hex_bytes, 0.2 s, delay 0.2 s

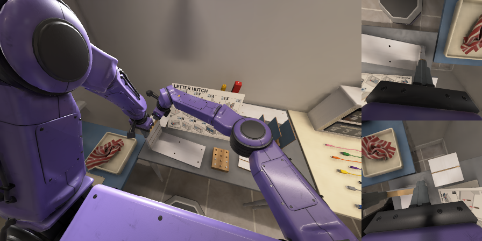R -142 525 436, -44 88 16, 35 0 94, 0. L -177 531 328, 0 100 0, -94 0 35, 0. Base. Head 14 52. Camera 699, 0 79 62, 100 0 0

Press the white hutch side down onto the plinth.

7677EB6FF8017AC802D9D80280A7F3800800800FFF800800800800800
